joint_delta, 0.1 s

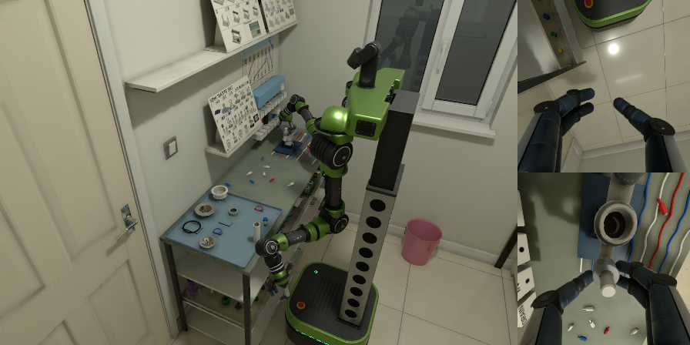R joints 41 36 75 32 -87 130, 587 -589 931, -1 0 -100, -97 -24 1, 27, tips 0 -21 145, 12 25 146, -12 22 146. L joints 58 -17 114 -40 -103 -86, 160 477 765, 0 0 -100, -94 35 0, 26, tips 0 22 146, 12 -21 146, -12 -21 146. Torso joints 607. Base. Camera -169 1314 1980, 37 -74 -56, -89 -45 0

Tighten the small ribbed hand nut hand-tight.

R466458571290614851484t500513495i500489497m500489497 L500500500500500500499i500500500m500500500
